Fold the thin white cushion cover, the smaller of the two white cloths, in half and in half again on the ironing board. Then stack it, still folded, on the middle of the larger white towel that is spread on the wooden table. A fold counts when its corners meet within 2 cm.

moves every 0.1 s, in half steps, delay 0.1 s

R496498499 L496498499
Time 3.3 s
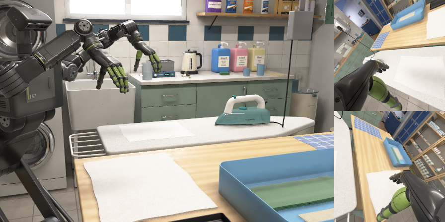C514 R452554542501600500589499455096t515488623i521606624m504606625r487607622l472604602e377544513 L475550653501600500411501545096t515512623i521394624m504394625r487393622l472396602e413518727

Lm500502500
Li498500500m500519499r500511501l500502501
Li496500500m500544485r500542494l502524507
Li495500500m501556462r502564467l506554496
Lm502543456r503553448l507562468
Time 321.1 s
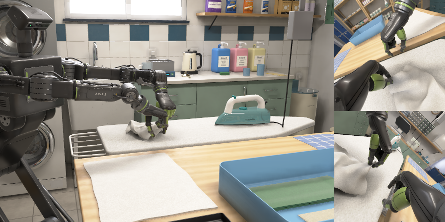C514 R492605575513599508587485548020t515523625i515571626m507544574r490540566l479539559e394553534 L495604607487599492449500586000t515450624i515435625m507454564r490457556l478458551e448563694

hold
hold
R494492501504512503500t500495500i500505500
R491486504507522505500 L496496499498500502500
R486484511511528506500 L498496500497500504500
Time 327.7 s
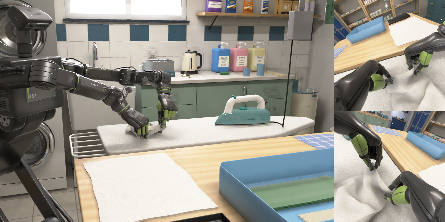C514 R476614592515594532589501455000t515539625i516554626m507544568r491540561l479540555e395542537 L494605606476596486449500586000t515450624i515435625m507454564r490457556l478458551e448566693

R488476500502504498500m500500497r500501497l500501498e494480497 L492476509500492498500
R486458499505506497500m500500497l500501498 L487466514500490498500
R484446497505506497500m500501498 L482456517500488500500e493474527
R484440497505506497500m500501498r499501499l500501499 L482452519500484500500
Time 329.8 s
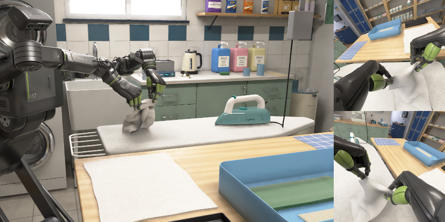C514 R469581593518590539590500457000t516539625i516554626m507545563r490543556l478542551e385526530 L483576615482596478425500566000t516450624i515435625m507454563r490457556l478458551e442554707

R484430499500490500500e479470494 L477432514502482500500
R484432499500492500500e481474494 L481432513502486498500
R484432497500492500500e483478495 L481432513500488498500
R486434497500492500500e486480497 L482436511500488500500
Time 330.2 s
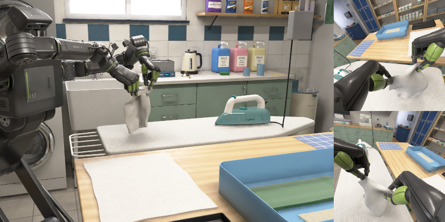C514 R466567594516590541593500464000t516539625i516554626m507545563r490543556l478542551e381520528 L478563617485596477417500556000t516450624i515435625m507454563r490457556l478458551e442548708

R486440497500494500500e488482500 L484442511502488500500
R489450496500496500500 L488452508502490500500
R491462494500496500500 L493462507
R493476495 L497476507500496500500
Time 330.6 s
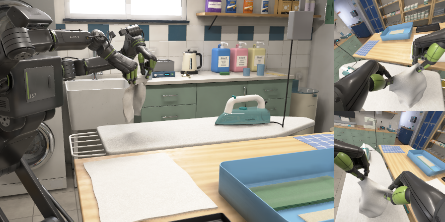C514 R464556595514590542595500468000t516539625i516554626m507545563r490543556l478542551e379516528 L475552619486596476414500551000t516450624i515435625m507454563r490457556l478458551e442543707

L497488506
hold
hold
R495496493
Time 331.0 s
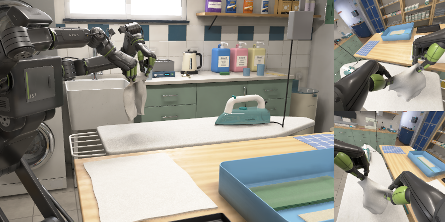C514 R464554595514590542595500469000t516539625i516554626m507545563r490543556l478542551e378515528 L474550619486596475413500550000t516450624i515435625m507454563r490457556l478458551e442542707

hold
hold
hold
hold
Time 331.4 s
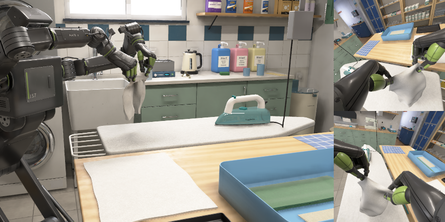C514 R464554595514590542595500469000t516539625i516554626m507545563r490543556l478542551e378515528 L474550619486596475413500550000t516450624i515435625m507454563r490457556l478458551e442542707

hold
hold
hold
hold
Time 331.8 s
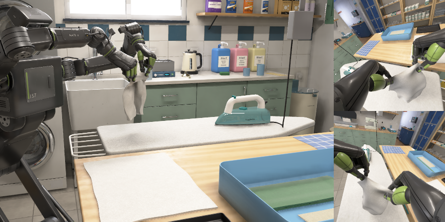C514 R464554595514590542595500469000t516539625i516554626m507545563r490543556l478542551e378515528 L474550619486596475413500550000t516450624i515435625m507454563r490457556l478458551e442542707

hold
hold
hold
hold
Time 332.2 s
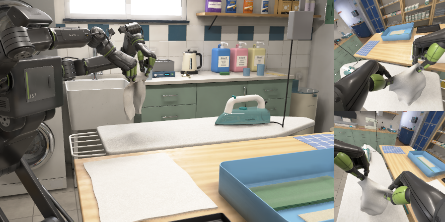C514 R464554595514590542595500469000t516539625i516554626m507545563r490543556l478542551e378515528 L474550619486596475413500550000t516450624i515435625m507454563r490457556l478458551e442542707

hold
hold
hold
hold
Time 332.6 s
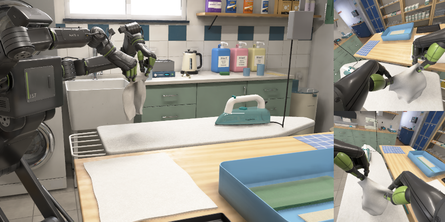C514 R464554595514590542595500469000t516539625i516554626m507545563r490543556l478542551e378515528 L474550619486596475413500550000t516450624i515435625m507454563r490457556l478458551e442542707

hold
hold
hold
hold
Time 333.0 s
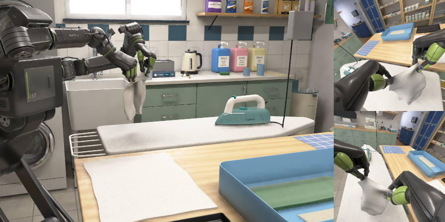C514 R464554595514590542595500469000t516539625i516554626m507545563r490543556l478542551e378515528 L474550619486596475413500550000t516450624i515435625m507454563r490457556l478458551e442542707

hold
hold
hold
hold
hold
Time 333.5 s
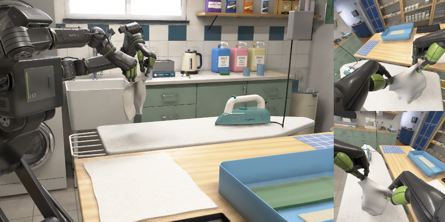C514 R464554595514590542595500469000t516539625i516554626m507545563r490543556l478542551e378515528 L474550619486596475413500550000t516450624i515435625m507454563r490457556l478458551e442542707

hold
R495496493494502487500 L499496504503490496500
R493496493489502473500 L497496504505482493500
R489498492486502467500 L495496503506480491500
R489498492486502467500 L495498503505480493500
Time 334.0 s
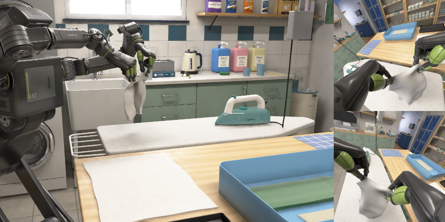C514 R464554595522590538594490469000t516539625i516554626m507545563r490543556l478542551e377514527 L474550619490597476411502545000t516450624i516435625m507454563r490457556l478458551e442542707

R491500492488500469500e487492493 L497498506507480493500
R491500492488500469500 L497496506508478491500e501486494
R492500490486502467500 L497498506506478491500
R492500490486502467500 L497498506505478493500t500485494
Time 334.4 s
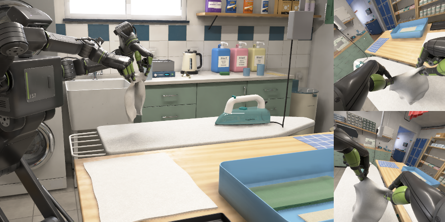C514 R464554595543585530589465471000t516539625i516554626m507545563r490543556l478542551e374512526 L473550619498598479406505532000t517451624i516436625m507454563r490457556l478458551e442539705

R491500492488502467500 L497498506505478493500
R493500497490502468500 L494496501505482493500
R494500497494502478500 L494496501505488495500
hold
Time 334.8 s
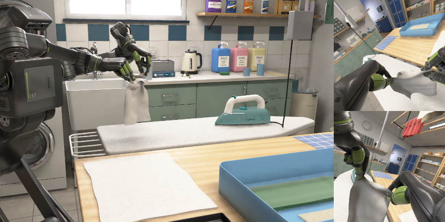C514 R463554594563574522577442474000t517539625i516554626m507545563r490543556l478542551e376516524 L473550620506598482402509518000t517451624i515437625m507454563r490457556l478458551e443537703

hold
hold
L498498500
R497496495
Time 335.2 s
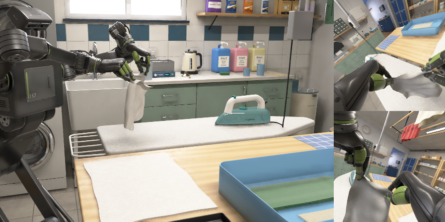C514 R464554594565573522576440475000t517539625i516554626m507545563r490543556l478542551e376517524 L473550620507598483402510517000t517451624i515437625m507454563r490457556l478458551e443537702

hold
hold
hold
hold
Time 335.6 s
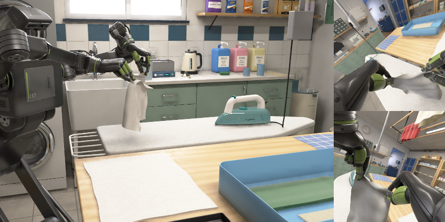C514 R464554594565573522576440475000t517539625i516554626m507545563r490543556l478542551e376517524 L473550620507598484402510516000t517451624i515437625m507454563r490457556l478458551e443537702

hold
hold
hold
hold
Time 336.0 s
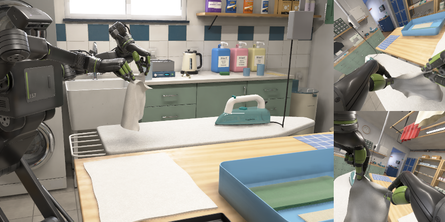C514 R464554594565573522576440475000t517539625i516554626m507545563r490543556l478542551e376517524 L473550620507598484402510516000t517451624i515437625m507454563r490457556l478458551e443537702

hold
hold
hold
hold
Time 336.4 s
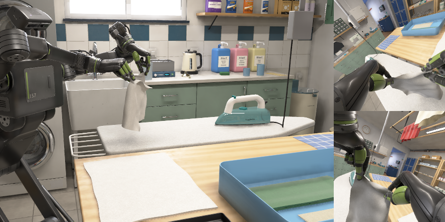C514 R464554594565573522576440475000t517539625i516554626m507545563r490543556l478542551e376517524 L473550620507598484402510516000t517451624i515437625m507454563r490457556l478458551e443537702

hold
hold
hold
hold
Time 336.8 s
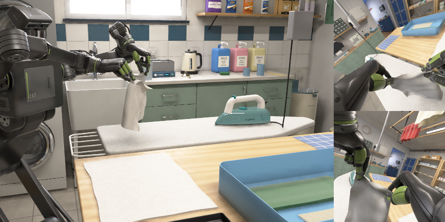C514 R464554594565573522576440475000t517539625i516554626m507545563r490543556l478542551e376517524 L473550620507598484402510516000t517451624i515437625m507454563r490457556l478458551e443537702

hold
hold
hold
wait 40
R514496492500494498500e498502498 L515498499498502500500
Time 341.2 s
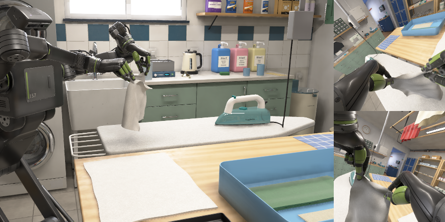C514 R464554594565573522576440475000t517539625i516554626m507545563r490543556l478542551e376517524 L473550620507598484402510516000t517451624i515437625m507454563r490457556l478458551e443537702

R534496490502490498500 L533496496496502497500
R556494486506484499500 L556496492496504497500
R572494483509480498500 L571496489495506495500e503504494
R580494477509478498500 L578496488495506495500
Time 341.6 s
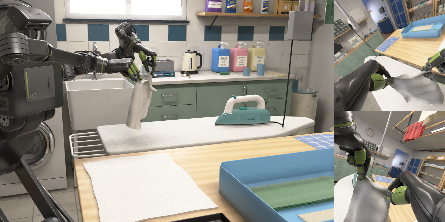C514 R473553593563572530577440480000t517539625i516554626m507545563r490543556l478542551e377519523 L482549619508598481402512519000t517451624i515437625m507454563r490457556l478458551e444538701

R579494479509480498500e521530506 L578496488495504495500
R576494478505488497500e527520519 L576498486
R573498479e533516531 L576500484498502498500
R569498479500498498500e534512537 L572500483
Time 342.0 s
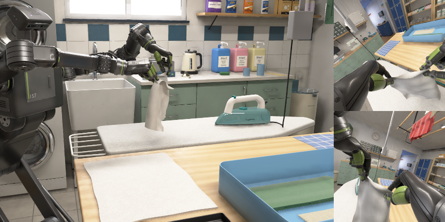C514 R490553589560570540579440487000t517539625i516554626m507545563r490543556l478542551e382525525 L500549615509597478403514521000t517451624i515437625m507454563r490457556l478458551e445539697

R563500479e529510538 L562504485
R548500483e524510533 L547502487
R531500488e518510524 L532502492
R505510495e509518504 L509512498
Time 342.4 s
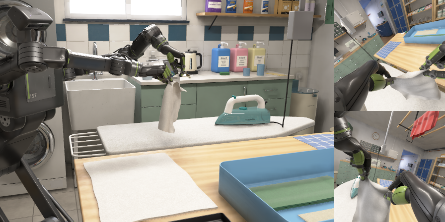C514 R503554586559570540579440487000t517539625i516554626m507545563r490543556l478542551e388527533 L512550612509597478403514522000t517451624i515437625m507454563r490457556l478458551e448539690

R484524501e503530484 L485526505
R471538505e499540473 L471538511
R466546508 L465546514
R464552509 L463552513
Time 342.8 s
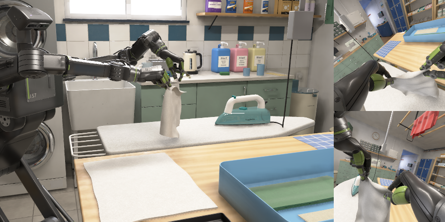C514 R500561587560569540579440487000t517539625i516554626m507545563r490543556l478542551e388532530 L510557614510597478404515522000t517451624i515437625m507454563r490457556l478458551e448541692

R461552511500502500500 L462554515500502500500
R459550512500504500500 L461552515500504500500
R459550512e495542483 L459552514500506502500
R459548512500504500500e493538484 L459550514500506502500
